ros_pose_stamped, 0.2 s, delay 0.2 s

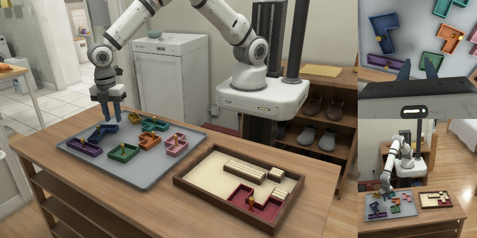R 606 -280 978, -1 0 -100, -37 93 1, 32. Base. Camera 1131 409 1378, -71 -54 -45, -58 81 -6
pose: {position: {x: 0.6057, y: -0.2801, z: 0.9783}, orientation: {x: 0.191, y: -0.982, z: -0.002, w: 0.003}}
gripper: {position: 0.0315}
base: {forward: 0.0000, left: 0.0000, turn_left: 0.000}

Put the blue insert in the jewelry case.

pose: {position: {x: 0.5967, y: -0.3725, z: 0.9754}, orientation: {x: 0.222, y: -0.975, z: 0.002, w: 0.003}}
